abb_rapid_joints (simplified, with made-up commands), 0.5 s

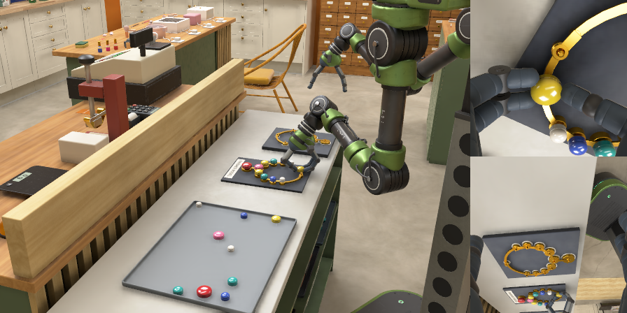R joints 9 42 76 35 -93 153, 700 -231 992, -14 22 -97, -84 -54 0, 126, tips 0 -75 146, 12 74 147, -12 74 147. L joints -14 -10 122 -40 -99 -114, 411 209 835, 0 0 -100, 45 89 0, 19, tips 0 19 129, 12 -17 130, -12 -18 130. Torso joints 595. Base. Camera -712 1380 1608, 72 -57 -41, -62 -79 0
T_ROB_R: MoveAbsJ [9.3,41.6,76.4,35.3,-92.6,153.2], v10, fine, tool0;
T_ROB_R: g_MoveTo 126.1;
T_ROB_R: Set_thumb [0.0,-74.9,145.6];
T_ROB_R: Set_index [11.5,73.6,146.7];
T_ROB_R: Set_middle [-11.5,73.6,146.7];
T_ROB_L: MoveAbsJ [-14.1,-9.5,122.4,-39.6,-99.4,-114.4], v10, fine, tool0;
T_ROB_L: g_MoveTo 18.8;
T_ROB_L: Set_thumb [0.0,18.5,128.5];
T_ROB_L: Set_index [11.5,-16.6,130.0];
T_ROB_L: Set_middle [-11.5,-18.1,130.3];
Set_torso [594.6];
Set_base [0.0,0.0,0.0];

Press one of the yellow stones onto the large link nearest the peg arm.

T_ROB_R: MoveAbsJ [9.3,41.6,76.5,35.3,-92.6,153.2], v10, fine, tool0;
T_ROB_L: MoveAbsJ [-14.2,-9.3,123.2,-39.7,-100.3,-115.0], v10, fine, tool0;
T_ROB_L: g_MoveTo 2.8;
T_ROB_L: Set_thumb [0.0,14.8,127.6];
T_ROB_L: Set_index [11.5,-13.9,129.2];
T_ROB_L: Set_middle [-11.5,-14.3,129.3];
Set_base [0.0,-0.1,0.0];
